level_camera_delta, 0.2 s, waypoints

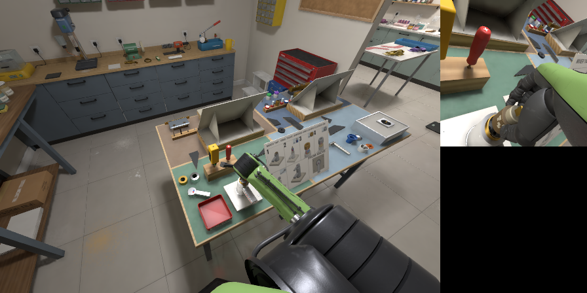R 112 631 439, 0 100 1, 37 -1 93, 26, tips 16 24 124, 24 66 125, 5 65 126, -10 41 58. Base. Head -33 46. Camera 804, 0 72 70, 100 0 0

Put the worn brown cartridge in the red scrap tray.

R500499500500500500485t503539483i497479493m500480491r500501498 E501500
